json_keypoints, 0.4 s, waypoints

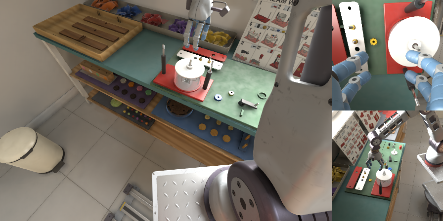R 849 19 191, 0 0 -100, -83 56 0, 57, tips 18 -37 146, 18 36 146, -18 37 146, -18 -37 146. Head -5 56. Camera 301 184 534, 55 -5 -83, -9 -100 0
{"arm": {"points": [849.1, 19.4, 311.5, 880.7, -2.5, 191.4, 816.8, 41.3, 191.6], "thumb": [18.3, -37.1, 146.3], "index": [18.4, 36.3, 146.3], "middle": [-18.4, 36.9, 146.2], "ring": [-18.4, -36.6, 146.1]}, "head": [-0.086, 0.986]}

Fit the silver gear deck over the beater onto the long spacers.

{"arm": {"points": [933.6, -43.0, 210.1, 966.4, -64.5, 90.1, 901.6, -21.2, 90.0], "thumb": [18.2, -37.3, 146.3], "index": [18.4, 36.6, 146.4], "middle": [-18.4, 37.3, 146.2], "ring": [-18.4, -37.0, 146.1]}}
